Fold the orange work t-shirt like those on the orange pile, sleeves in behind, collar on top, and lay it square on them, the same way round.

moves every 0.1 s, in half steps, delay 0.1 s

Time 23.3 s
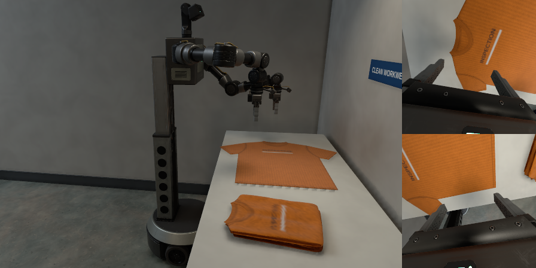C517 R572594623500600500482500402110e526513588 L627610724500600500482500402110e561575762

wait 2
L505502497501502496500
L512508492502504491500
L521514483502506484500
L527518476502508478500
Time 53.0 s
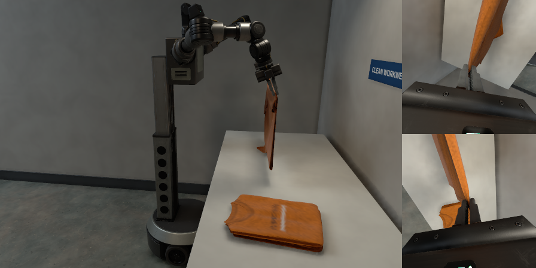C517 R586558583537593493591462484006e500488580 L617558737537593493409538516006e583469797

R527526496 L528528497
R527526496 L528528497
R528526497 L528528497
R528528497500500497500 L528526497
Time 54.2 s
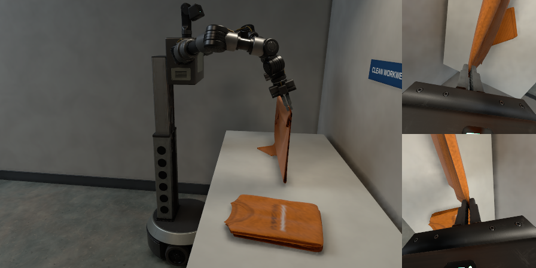C517 R603575580539592493591461484006e516495584 L634575734539592493410540516006e589484791

R527526496 L528526497
R528526494500500497500 L527526496
R529526495 L528528497500500497500
R528528497 L528526497
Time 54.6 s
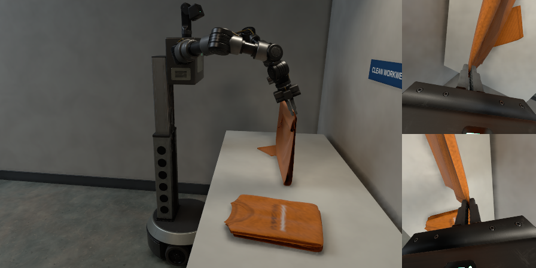C517 R609580579540591493590460483006e522498587 L639580733540592493410540516006e590489788

R528528497 L528528497
R528526497 L528526497
R527526496500500497500 L528528497
R527526496 L528526494500500497500
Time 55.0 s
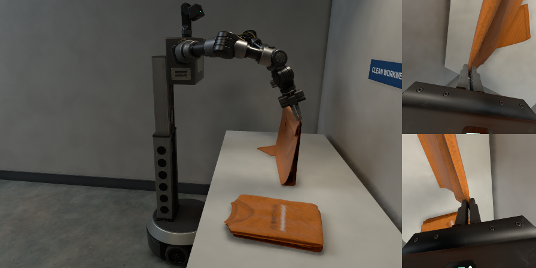C517 R614586578540591493590459484006e528502590 L645586732540591493410541516006e591494786

R528526494 L527528496e505540491
R529526495498500499500 L528526497
R528528497 L530528498
R528528497 L530526498500500497500
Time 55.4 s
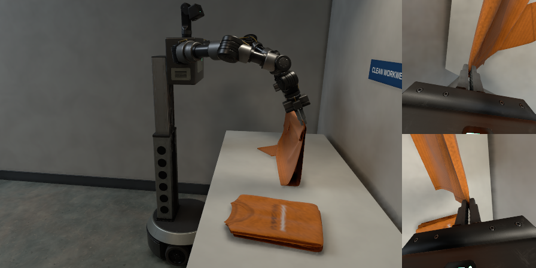C517 R620591577541591493590458484006e534507594 L650591731541591493411542516006e592501783

R527528496500500497500 L527526496
R527524496 L527526496
R525524497 L525526494
R524522496 L524524496500500497500
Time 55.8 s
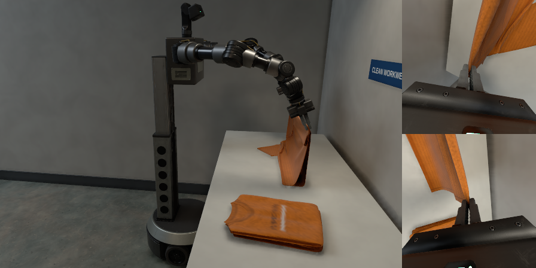C517 R626597576542590493589457484006e541513600 L657597730542591493411542516006e591509777

R524522496 L524522499
R521520496498500499500 L521520499
R520516498 L518516499
R514514498498502499495 L514512498
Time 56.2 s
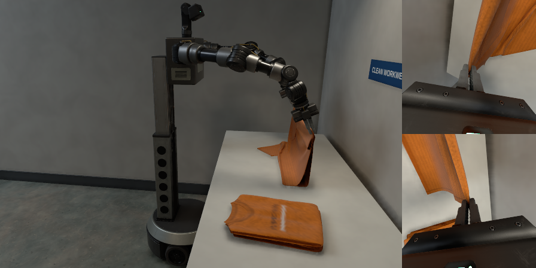C517 R630601575542590493589457484006e545518604 L661601729543590492411543516006e591513774

R511510499 L510510497
R507508498498500499500 L506506499
L504504501
R500502500
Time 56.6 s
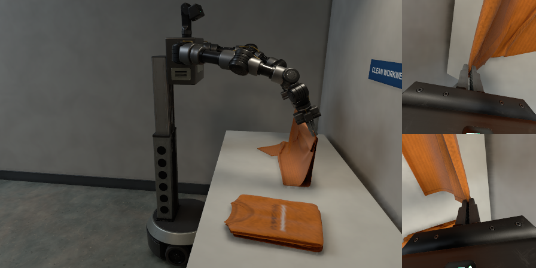C517 R633604575543590492589457484004e549522609 L663604729543590492411543516006e590516771

L500500500
hold
hold
hold
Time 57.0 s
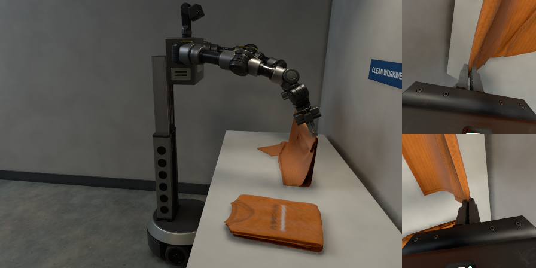C517 R633604575543590492589456484004e549522609 L664604729543590492411543516006e590517771

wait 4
L499500502
R497498500 L496500502
R492500501 L492500501
R486500502 L488498503
R480500502 L482500504
R479500504 L481502505
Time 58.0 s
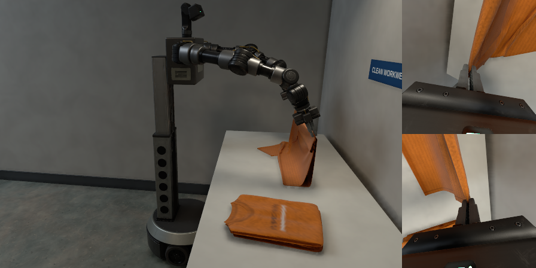C517 R632604575543590492589456484004e547521606 L662604729543590492411543516006e590516772

R476502504 L476504504
R473504504 L475504506e505500529
R472506503 L472506506
R471508505 L472508506
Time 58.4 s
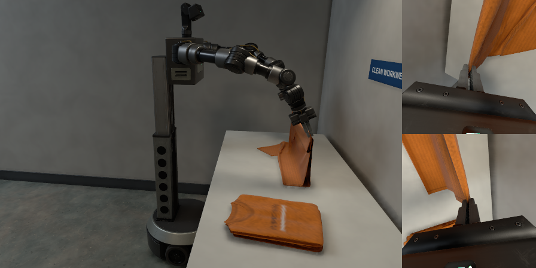C517 R627605576543590492589456484004e542519601 L658605730543590492411544516006e591515777

R469510506 L471510505
R468512505 L469512504
R469514504501500498500 L471514505
R471516505 L472518506
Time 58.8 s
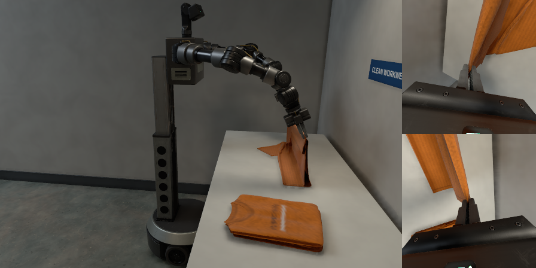C517 R621607577543590492589456484004e536518595 L652607731543590492411544516006e592515781

R472520506 L472522506500500497500
R473524504 L473526504
R473526504 L475526506
R472526503500500497500 L475526506
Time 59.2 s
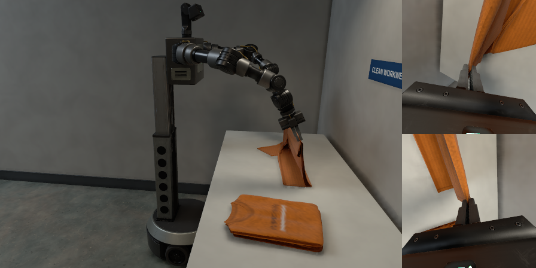C517 R616611578544590492588456484004e531519592 L647611732544589492412545516006e593517784

R472526503 L473526504
R472526503 L473526504
R473524504 L473524504500500497500
R475524506500500497500 L475524506
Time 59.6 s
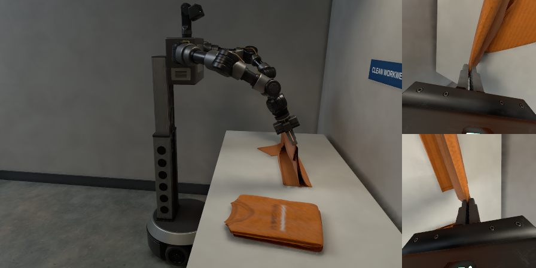C517 R611616579545589492588455484004e527521589 L642616733544589492412545516006e593520786

R473524504 L475524506
R473524504 L476524504
R475524503 L475526503500500497500e499512502
R475526503500500497500 L476526504
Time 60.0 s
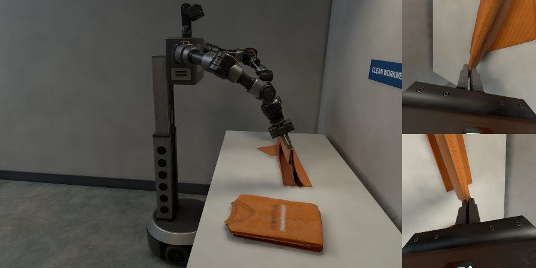C517 R606621580546589492587454484004e523524587 L637621734545589492413546516006e593523788

R473526504 L476526504
R475524503 L476524504
R473524504500500497500 L475526506500500497500
R476524504 L475526506
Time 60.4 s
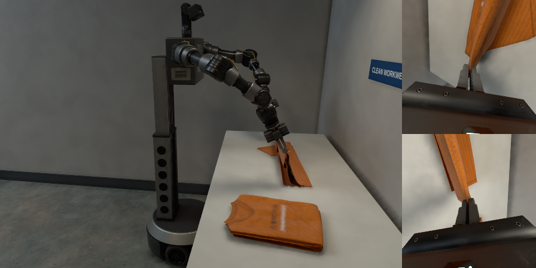C517 R601626581546588492587453484004e519526585 L633626734546588492413547515006e592526788

R475526506 L475526506
R476526504500500497500 L476526504500500497500
R475526503 L476526504
R475526503 L476526504
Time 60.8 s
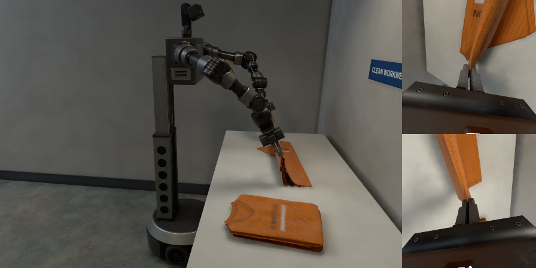C517 R596631582548587491586451484004e516529584 L628632735548587492414549515006e592530789

R476526504500500497500 L476526504500500497500
R476526504 L476526504
R476526504500500497500 L476526504
R475526503 L476526504500500497500e493530515
